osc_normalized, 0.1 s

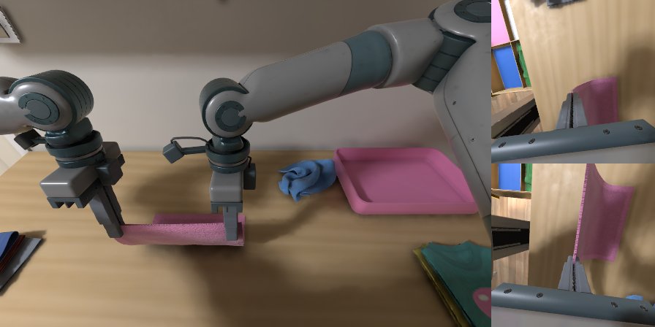R 371 30 912, -18 0 -98, 98 0 -18, 3. L 371 261 923, -18 -1 -98, 98 0 -18, 3. Base. Head 0 42. Camera 138 2 1313, 74 0 -67, 0 -100 0

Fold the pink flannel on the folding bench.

[-0.039, -0.001, -0.037, 0.000, 0.023, 0.005, 1.00, -0.046, 0.003, -0.038, -0.001, 0.022, 0.000, 0.98, 0.000, 0.000, 0.000, 0.000, 0.000]
